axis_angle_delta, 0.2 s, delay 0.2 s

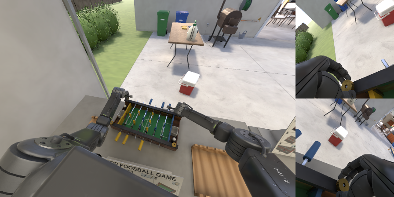R 604 -42 100, 0 0 -100, 97 -26 0, 19, tips 8 22 104, 20 52 106, 3 55 105, -8 36 47, -18 36 43. L 590 402 101, 0 0 -100, -94 -33 0, 19, tips 15 -23 104, 20 -53 105, 6 -56 105, -8 -36 47, -18 -35 43. Base. Camera 128 30 747, 62 24 -75, 36 -93 0

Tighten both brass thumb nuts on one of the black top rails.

right position: -0.1 0.0 0.9; rotation: 0.01 0.02 1.00 9.9; gripper: 3.6; thumb: 0.2 -0.9 0.0; index: -0.1 1.5 -0.1; middle: 0.1 1.1 0.0; ring: 0.0 0.0 0.3; little: 0.0 0.0 0.2
left position: 0.0 0.0 0.9; rotation: 0.03 0.02 1.00 10.0; gripper: 3.6; thumb: -0.2 1.1 0.0; index: 0.0 -1.2 0.0; middle: 0.0 -1.0 0.0; ring: 0.0 0.2 0.2; little: 0.0 0.2 0.2
base: 0.0 0.0 0.0
